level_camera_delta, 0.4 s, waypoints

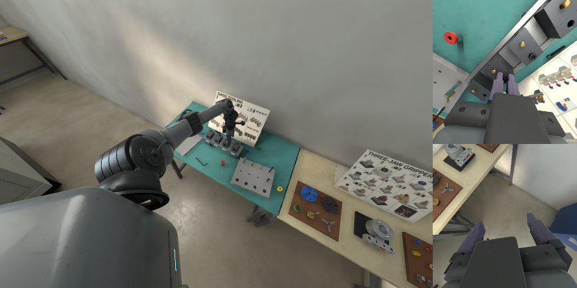R 431 696 -267, 62 79 4, 20 -11 -97, 94. L 85 821 611, -1 100 -1, -7 1 100, 12. Base. Head 76 56. Camera 1800, 0 83 56, 100 0 0

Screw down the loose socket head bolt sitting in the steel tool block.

R501500500500500502500 L502500500501545500488 B500500500
